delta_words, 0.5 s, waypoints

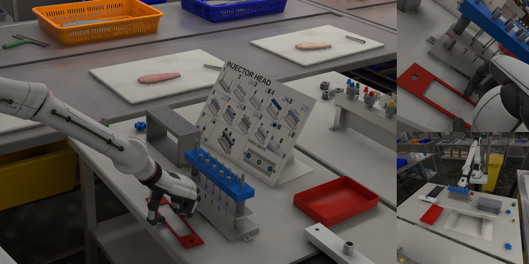R -34 960 1303, 0 100 0, 87 0 49, 30, tips 23 31 155, 24 101 157, 9 63 89, -14 61 80, -31 59 72. Base. Camera 1811, 2 46 89, 100 -4 0

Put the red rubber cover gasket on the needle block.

R up 4 tipaway 0 close 16t501508498i501492497m500500500r499500500l501499502 B500500500
